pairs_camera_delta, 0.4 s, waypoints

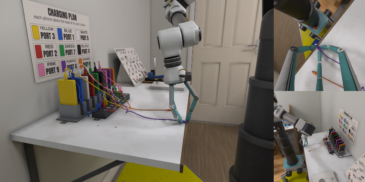R 170 106 669, 21 95 21, -96 16 23, 16, tips 0 -17 200, 9 6 200, -12 8 199. Base. Camera 286, -2 -97 -25

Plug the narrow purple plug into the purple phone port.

position x=-1 y=-8 z=-1 rotation rx=-0.1 ry=+1.2 rz=-0.5 grip=+3 thumb thumb_x=+0 thumb_y=+0 thumb_z=-1 index index_x=+6 index_y=+0 index_z=+1 middle middle_x=+0 middle_y=-1 middle_z=+0 | base forward=+0 left=+0 turn_left=+0.0
